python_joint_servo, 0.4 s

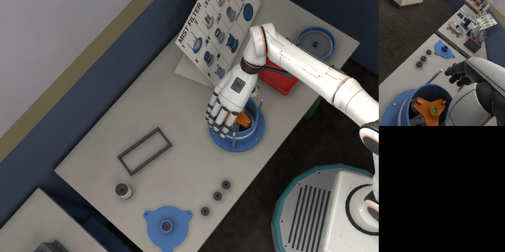R joints 32 20 87 7 99 -139, 569 -168 1024, 0 0 -100, 38 93 0, 136, tips 19 -28 170, 32 167 169, 6 159 176, -19 160 169, -39 152 143. Torso joints 461. Camera 474 298 2308, 18 -27 -95, -95 -29 -9
arm.servo_j([0.560, 0.354, 1.517, 0.116, 1.721, -2.419])
arm.gripper.move(0.136)
arm.move_thumb(0.019, -0.028, 0.170)
arm.move_index(0.032, 0.167, 0.169)
arm.move_middle(0.006, 0.159, 0.176)
arm.move_ring(-0.019, 0.160, 0.169)
arm.move_little(-0.039, 0.152, 0.143)
torso.move(0.461)

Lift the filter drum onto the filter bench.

arm.servo_j([0.559, 0.360, 1.535, 0.130, 1.695, -2.421])
arm.move_thumb(0.019, -0.027, 0.170)
arm.move_index(0.032, 0.167, 0.168)
arm.move_ring(-0.019, 0.160, 0.170)
arm.move_little(-0.038, 0.152, 0.143)
